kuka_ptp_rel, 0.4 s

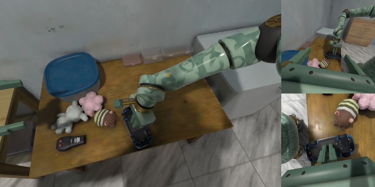R joints 112 24 -119 104 -116 52 -30, 519 -41 69, -6 29 -96, 98 17 -1, 8. L joints 31 61 -4 112 -69 72 -99, 550 236 294, 19 -95 -24, -98 -17 -9, 110. Torso joints 5. Camera 316 -16 609, 51 -13 -85, -24 -97 0

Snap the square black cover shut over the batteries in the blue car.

R: PTP_REL {A1 -1.56, A2 -0.54, A3 -0.26, A4 -1.73, A5 -0.42, A6 -0.88, A7 -0.36}
R: GRIP(8.9)
L: PTP_REL {A1 0.17, A2 -0.05, A3 -0.16, A4 -0.13, A5 -0.05, A6 0.05, A7 -0.01}
